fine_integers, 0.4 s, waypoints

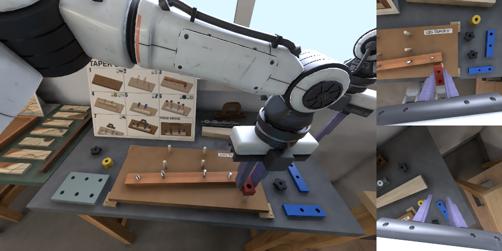R 482 -368 112, 0 0 -100, -64 -77 0, 41. L 324 -135 102, 0 1 -100, 5 -100 -1, 23. Base. Camera 153 2 440, 74 3 -67, 3 -100 0
48228,-36766,11186,-29503,10746,-35,4119,32425,-13485,10240,-31316,-772,50,2305,0,0,0

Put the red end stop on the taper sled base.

48234,-36681,11308,-29470,10864,37,4119,32208,-14496,8610,-31409,-755,22,40,-13,30,0
